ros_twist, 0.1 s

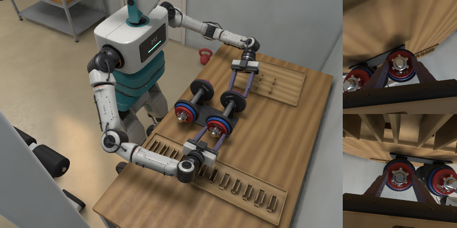R 538 -158 86, -1 97 -26, -100 0 1, 70. L 535 112 86, 14 -85 -51, 96 0 27, 70. Base. Camera 737 -811 988, -35 55 -76, 86 52 -1

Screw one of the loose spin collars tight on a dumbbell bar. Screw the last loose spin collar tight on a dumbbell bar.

right_twist: {linear: {x: -0.002, y: 0.000, z: 0.000}, angular: {x: -0.01, y: -0.70, z: -0.01}}
right_gripper: {position: 0.070}
left_twist: {linear: {x: 0.004, y: 0.000, z: 0.000}, angular: {x: -0.02, y: 0.63, z: 0.00}}
left_gripper: {position: 0.070}
cmd_vel: {linear: {x: 0.000, y: 0.000}, angular: {z: 0.00}}
